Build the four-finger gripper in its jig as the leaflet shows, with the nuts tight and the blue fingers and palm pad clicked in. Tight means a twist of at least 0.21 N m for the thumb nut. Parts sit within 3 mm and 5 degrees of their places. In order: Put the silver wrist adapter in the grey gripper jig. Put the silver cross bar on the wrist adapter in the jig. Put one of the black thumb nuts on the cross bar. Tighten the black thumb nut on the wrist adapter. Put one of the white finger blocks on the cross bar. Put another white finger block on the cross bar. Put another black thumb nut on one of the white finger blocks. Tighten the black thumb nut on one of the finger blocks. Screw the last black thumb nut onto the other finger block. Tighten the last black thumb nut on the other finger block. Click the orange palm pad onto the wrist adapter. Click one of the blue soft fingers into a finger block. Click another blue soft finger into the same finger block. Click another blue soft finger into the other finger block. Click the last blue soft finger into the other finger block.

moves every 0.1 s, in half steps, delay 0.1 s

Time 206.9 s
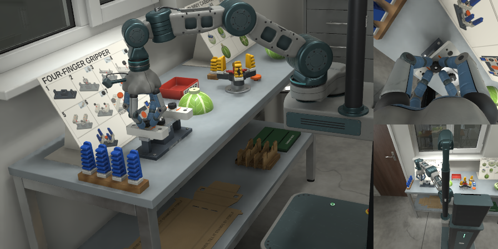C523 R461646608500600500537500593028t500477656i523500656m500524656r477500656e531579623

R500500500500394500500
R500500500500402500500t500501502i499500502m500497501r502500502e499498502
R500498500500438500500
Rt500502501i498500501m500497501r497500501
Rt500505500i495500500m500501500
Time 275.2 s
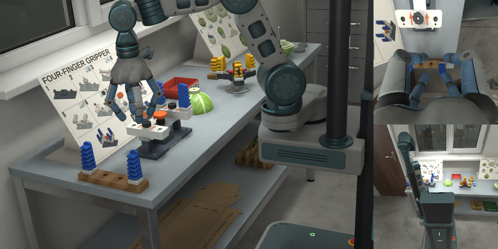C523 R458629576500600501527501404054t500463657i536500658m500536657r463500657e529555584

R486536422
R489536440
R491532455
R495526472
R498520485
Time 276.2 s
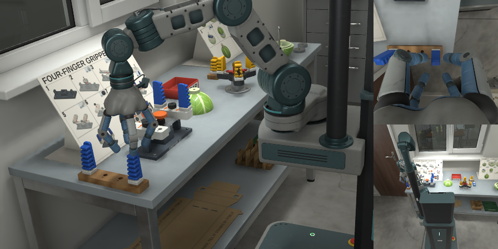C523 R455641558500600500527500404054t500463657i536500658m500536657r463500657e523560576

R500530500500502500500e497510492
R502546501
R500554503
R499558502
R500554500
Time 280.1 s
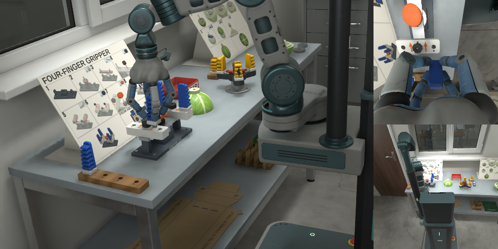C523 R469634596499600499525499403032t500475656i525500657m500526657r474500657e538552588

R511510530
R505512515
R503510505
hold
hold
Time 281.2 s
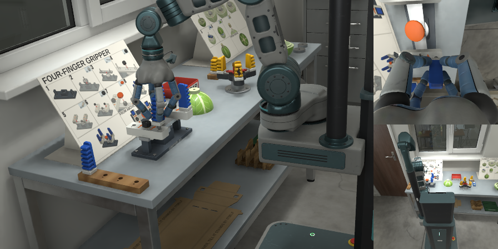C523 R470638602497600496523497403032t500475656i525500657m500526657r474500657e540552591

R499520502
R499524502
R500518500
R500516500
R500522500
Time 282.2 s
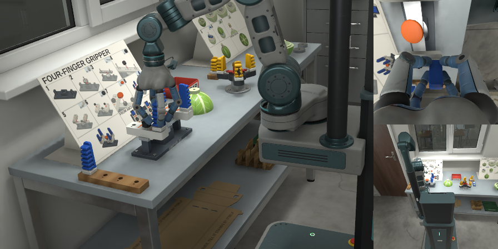C523 R471642602497600496523497403032t500475656i525500657m500526657r474500657e538552591

hold
R500494500
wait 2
R500498500t500514493i477500488m500477488r523500488
R500500500t500501500i499500500m500501500r499500500
Rt500498500i502500500m500502500r498500500
R500500500t500496500i504500500m500504500r496500500
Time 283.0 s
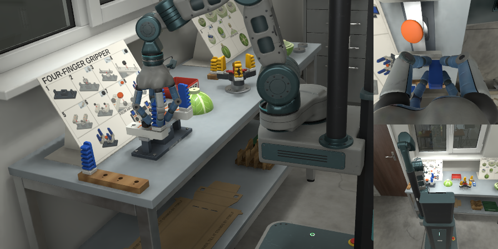C523 R470642602498600496523496403035t500474656i526500657m500528657r472500657e538552591

Rt500494500i507500500m500505500r495500500
Rt500493501i507500500m500505500r495500500
Rt500496501i505500500
R502498501i502500500
R500482500
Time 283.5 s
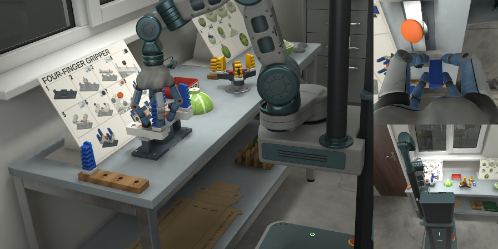C523 R470642602497600495523496403049t500466657i534500657m500534657r466500657e538552591

R500464500
R501442498
R500428500
R500420500
R499422502t500498500i502500500m500502500r498500500
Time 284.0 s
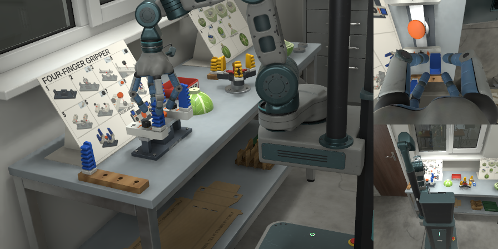C523 R470633601497600495523496403050t500466657i535500657m500535657r465500657e542551591

R494436498
R487454494
R466480484
R445502475501500498500
R425522464501498498500e429522496
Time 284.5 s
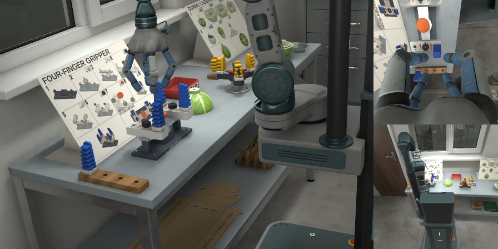C523 R467616600497600496523497403053t500464657i537500657m500536658r464500658e540551593

R415532457
R410538453501498498500
R408542456503498500500
R409548455502496501500
R412548455502496501500
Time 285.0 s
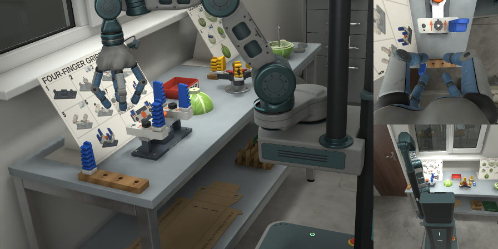C523 R447623590500600498524498403054t500464657i537500657m500536658r464500658e517559592

R417548462502498501500
R427546465502498501500
R442542473
R455536479
R472528486
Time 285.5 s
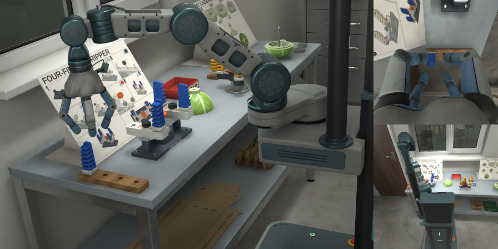C523 R425636579501600500527500404054t500464657i537500657m500536658r464500658e496575589

R484520494502500501500
R493512499
hold
R500500500
hold
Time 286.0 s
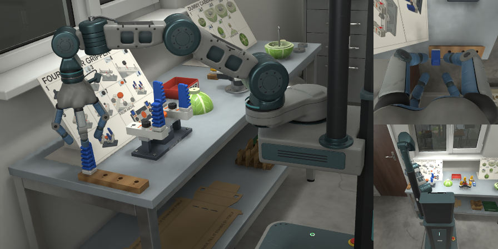C523 R421641577500600500527500404054t500464657i537500657m500536658r464500658e492579588

R500502500
R502514501
R502530501
R500546500e502510494
R500554500e502514491
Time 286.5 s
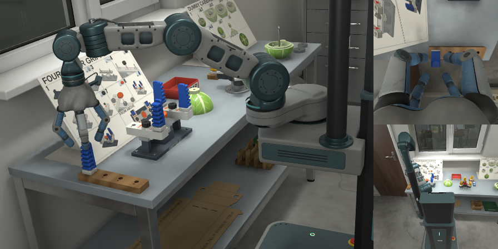C523 R421644577500600500527500404054t500464657i537500657m500536658r464500658e492579588

R500556500
R500554500
R500544500
R500528500
R502512501
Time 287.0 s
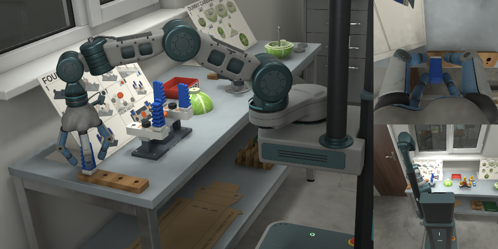C523 R421658577500600500527500404054t500464657i537500657m500536658r464500658e491583586

hold
R500500500
Rt500504500i495500500m500495500r505500500
hold
Rt500504500m500495500r505500500
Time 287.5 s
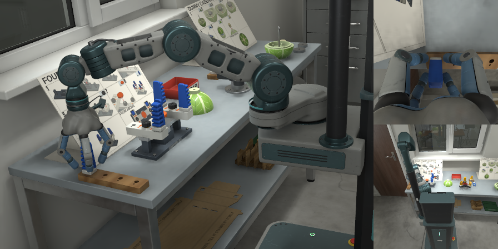C523 R421660577500600500527500404049t500466657i534500657m500534658r466500658e491583586

Rt500504500i495500500m500495500r505500500
Rt500504500i495500500m500495500r505500500
Rt500504500i495500500m500495500r505500500
Rt500504500i495500500m500495500r505500500
Rt500500499i499500499m500498499r502500499
Rt500511495i482500492m500482491r518500491
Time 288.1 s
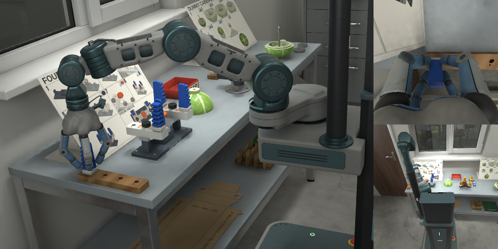C523 R421660577500600500527500404037t500472658i528500658m500528658r472500658e491583586

Rt500522489i467500481m500466480r534500480
Rt500528484i458500471m500458471r542500471
Ri459500472m500459472r541500472
hold
Rt500526486
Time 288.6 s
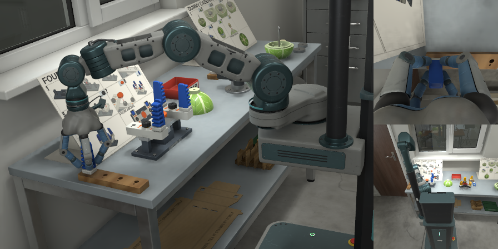C523 R421660577500600500527500404032t500474656i526500656m500525656r475500656e491583586

hold
R500496500
R500482500
R500466503
R506450508
R514438518
R531434535
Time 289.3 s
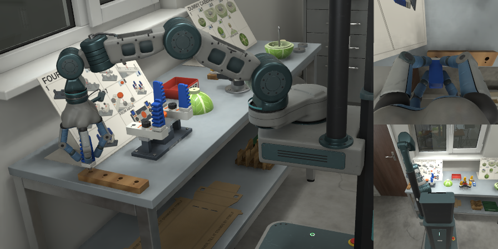C523 R421653578500600500527500404032t500474656i526500656m500525656r475500656e492581587

R546438554e549448517
R557446566e555448519
R561456572e557452520
R563466577
R563474577
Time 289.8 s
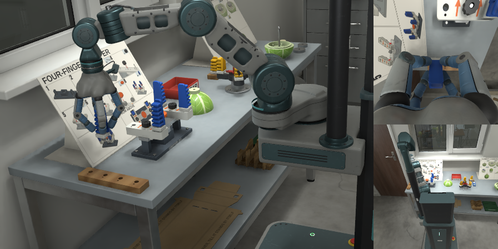C523 R433638592499600500527500404032t500474656i526500656m500525656r475500656e505568592

R558484570
R551492563500502497500
R543498551
R534504540
R520510526
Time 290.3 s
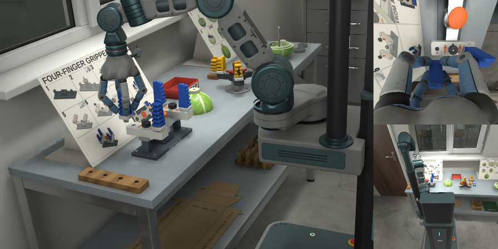C523 R447634609500600499526499403032t500474656i526500656m500525656r475500656e518559597

R509514514
hold
R502502501
hold
R500500500
